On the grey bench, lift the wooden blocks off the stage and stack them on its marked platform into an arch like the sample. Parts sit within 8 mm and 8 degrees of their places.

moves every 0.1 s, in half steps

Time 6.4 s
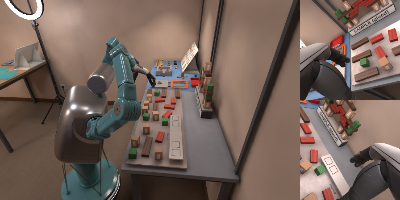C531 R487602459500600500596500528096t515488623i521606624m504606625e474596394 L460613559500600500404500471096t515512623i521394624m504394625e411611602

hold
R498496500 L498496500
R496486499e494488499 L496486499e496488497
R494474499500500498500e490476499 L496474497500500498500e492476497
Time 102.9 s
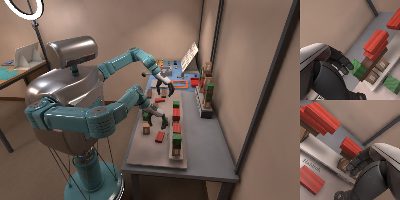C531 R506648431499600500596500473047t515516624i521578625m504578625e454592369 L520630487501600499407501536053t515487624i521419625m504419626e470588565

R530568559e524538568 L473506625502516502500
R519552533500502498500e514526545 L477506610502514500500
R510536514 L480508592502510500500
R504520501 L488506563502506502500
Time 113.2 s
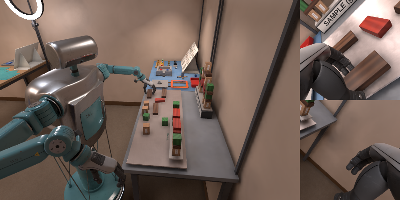C531 R462632339500600500600500492053t515513624i521581625m504581625e369599322 L495677581500600501400500505047t515484624i521422625m504422626e400620582

Lt500498500i500501500m500501500
Lt501494499i499503499m500501499
Lt501488497i499506498m500502498
L500496500t501485497i499509498m500505498
L500482500498498500500
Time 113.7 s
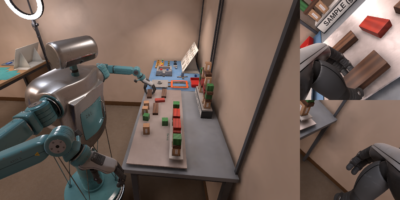C531 R462632339500600500600500492053t515513624i521581625m504581625e369599322 L495677581499600501400499505036t515477624i521427625m504426625e400620582

L501464496t501486497i500510498m500505499
L506442473m500506499
L512426445e509490505
L519424416500502500500e525492508
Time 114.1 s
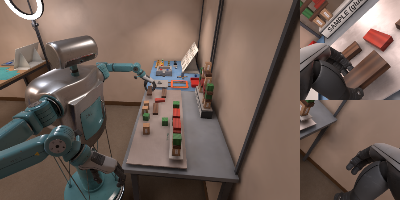C531 R462632339500600500600500492053t515513624i521581625m504581625e369599322 L496668577500600500400500505035t515477624i521427625m504427625e401618583

L524434394e545490511
L526444383e563480514
L526452379500502500500e575478513
L525458376
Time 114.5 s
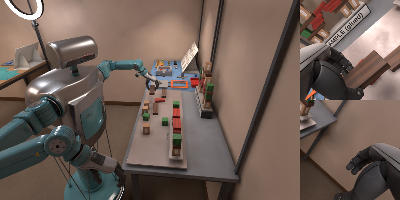C531 R462632339500600500600500492053t515513624i521581625m504581625e369599322 L502654551500600500400500506035t515477624i521427625m504427625e413614585

L525462374498502500500
L527466375498502500500
L527468373
L527470373
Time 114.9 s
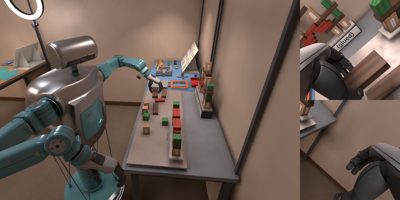C531 R462632339500600500600500492053t515513624i521581625m504581625e369599322 L508646525500600500400500507035t515477624i521427625m504427625e438604584

L527472373498502500500
L527476373e628432430
L528476371498502500500e616432412
L526476370500502500500e606434401
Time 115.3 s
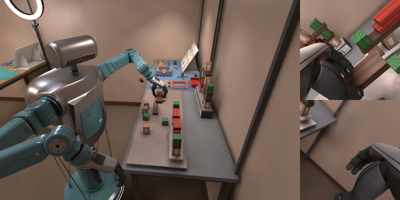C531 R462631339500600500600500492053t515513624i521581625m504581625e369599322 L513641501500600500400500508035t515477624i521427625m504427625e465590570

L526478370
L528478371500502500500
R500498500 L526480370498504500500
L526482370e553472379
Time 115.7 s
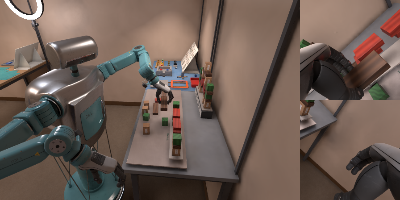C531 R462632339500600500600500492053t515513624i521581625m504581625e369599322 L518637474499600500400499509035t515477624i521427625m504427625e482581545

L528484371
L528484371498502498500
L528488371
L528490371500502498500e509496372
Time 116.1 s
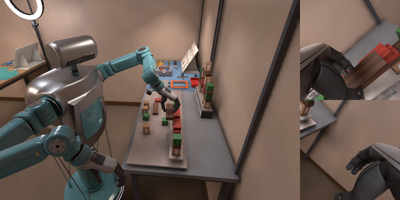C531 R462632339500600500600500492053t515513624i521581625m504581625e369599322 L524633446499600500401499510035t515477624i521427625m504427625e490578518

L527492375
L523496388498504498500
L522502408
L517506440
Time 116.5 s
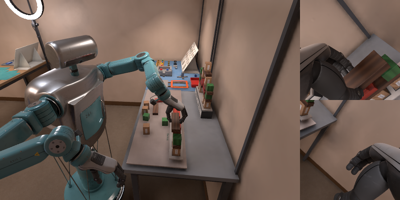C531 R462632339500600500600500492053t515513624i521581625m504581625e369598322 L530633419499600500401499512035t515477624i521427625m504427625e489580494

L509508465t500486497
L506506487
hold
hold
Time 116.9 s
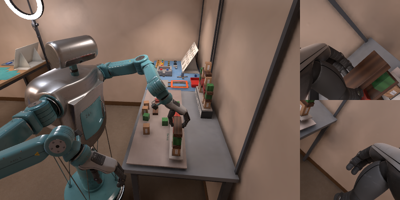C531 R462632339500600500600500492053t515513624i521581625m504581625e369598322 L531634414500600499401500512035t514477624i521427625m504427625e488582489

hold
L500500500
hold
L500502500502500500500
L500508500
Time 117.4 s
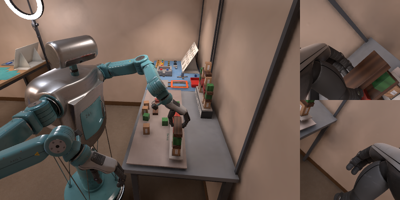C531 R462632339500600500600500492053t515513624i521581625m504581625e369598322 L531634414500600500401500512035t514477624i521427625m504427625e488582489

L500516498502500500500
L498522498502500500500
L498522500
L498518500
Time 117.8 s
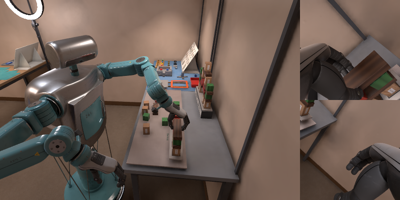C531 R462632339500600500600500492053t515513624i521581625m504581625e369598322 L531638414500600501401500512035t514477624i521427625m504427625e488584488

L500510500
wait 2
Lt500489498i500507499m500504499
L500498500t500496500i500502500m500501500
Lt500501500i500499500m500499500
L500498500t500501500i500499500m500499500
L502496500t500502500i500498500m500498500
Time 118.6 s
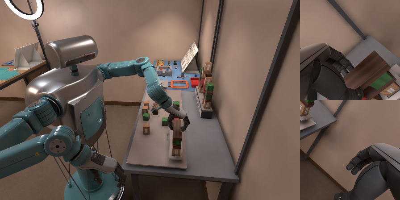C531 R462632339500600500600500492053t515513624i521581625m504581625e369598322 L531639414500600501401500512038t514479624i521426625m504426625e488585488

L500492500t500502500i500498500m500498500
L497478504500502500500t500506500i500494500m500494500e498480502
L493466509500506502500t501507500
L477458529500518502500m500496500
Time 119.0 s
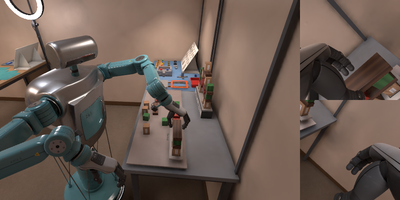C531 R462632339500600500600500492053t515513624i521581625m504581625e369599322 L530635415500600501401500514048t514484624i521421625m504421625e488582490

L460458553500532500500i500498500
L451474571500544500500
L450494577500550500500t500501500
L456512580500552502500
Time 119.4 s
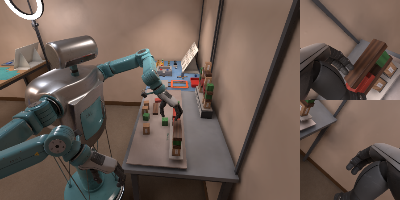C531 R462632339501600500600500492053t515513624i521581625m504581625e369599322 L521629428501600501409500541053t515487624i521419625m504419625e490578511

L461522581500552502500e493516616
L469530582502554502500
L476536581502556502500
L486542581500556502500
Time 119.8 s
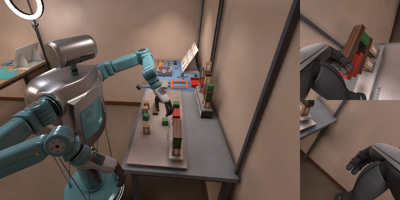C531 R462632339500600500600500492053t515513624i521581625m504581625e369598322 L515634443501600501428500570053t515487624i521419625m504419625e488583535

L496544578500554502500
L502548577500554500500
L511550576500554500500
L521554574500552500500
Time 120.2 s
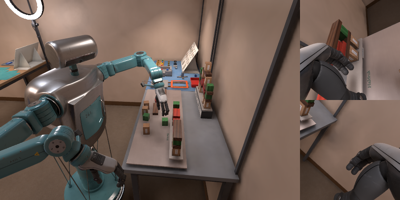C531 R462632339500600500600500492053t515513624i521581625m504581625e369598322 L514645461501600500465500594053t515487624i521419625m504419625e481593551

L526556569500550500500
L528554559500546500500
L525550548500538500500
L520540531502526500500
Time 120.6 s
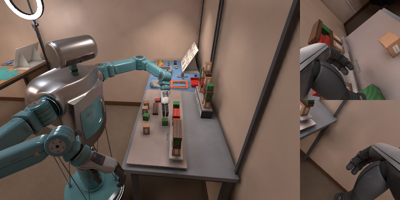C531 R462632339500600500600500492053t515513624i521581625m504581625e369598322 L520656474500600499497501600053t515487624i521419625m504419625e479601555

L511528518502514500500
L505514507
hold
hold
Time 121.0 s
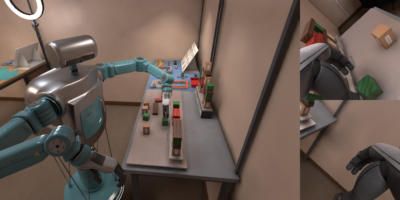C531 R462632339500600500600500492053t515513624i521581625m504581625e369598322 L521660476500600500503500600053t515487624i521419625m504419625e480603554

L500508500
L500518500
L500534500e502508498
L500546500e505512495
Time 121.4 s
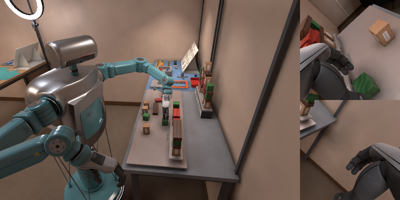C531 R462632339500600500600500492053t515513624i521581625m504581625e369599322 L521664476500600500503500600053t515487624i521419625m504419625e480604554

L500546500e503516496
L500542500e501516496
L500530500
L500520500
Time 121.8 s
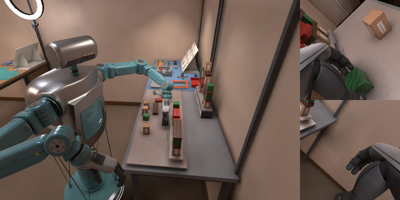C531 R462631339500600500600500492053t515513624i521581625m504581625e369599322 L521673476500600500503500600053t515487624i521419625m504419625e480607553

hold
hold
hold
Lt500497500i500503500m501503500
Lt500491500i500508500m501509500
